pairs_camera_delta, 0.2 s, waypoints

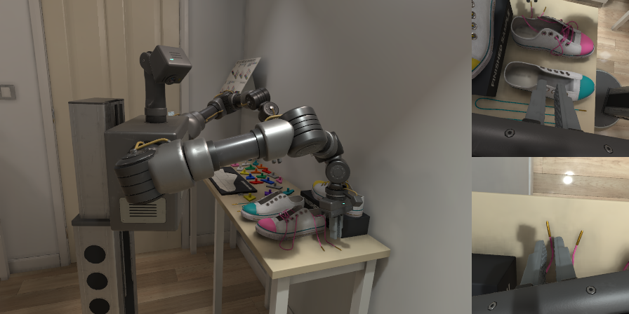R 318 246 950, 3 99 16, -81 12 -57, 12. L 159 12 1163, 12 93 -35, -97 3 -26, 12. Base. Camera 507, 4 -97 -25

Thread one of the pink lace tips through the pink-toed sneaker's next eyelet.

R: position x=-7 y=-7 z=+10 rotation rx=+4.7 ry=-0.8 rz=+3.8 | L: position x=+0 y=+0 z=+0 | base forward=+0 left=+0 turn_left=+0.0
